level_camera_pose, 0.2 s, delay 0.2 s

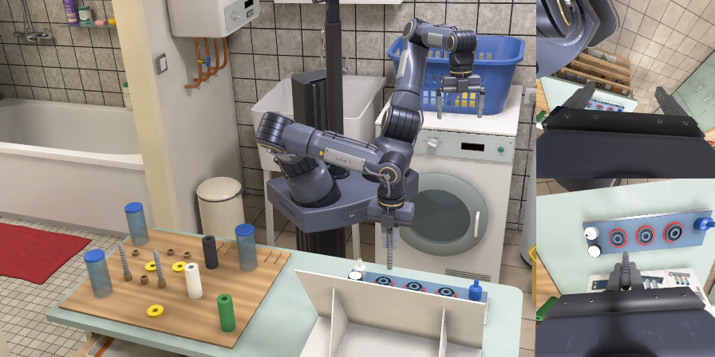R 248 933 1351, 0 100 1, 92 1 -38, 14. L 539 772 1796, -2 98 -20, 99 0 -12, 110. Base. Camera 1125, -4 47 88, 100 8 0
R562733588500600501592501462014 L635693699498598480599500488110 B500500500

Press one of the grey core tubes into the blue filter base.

R587738582500600500592500462007
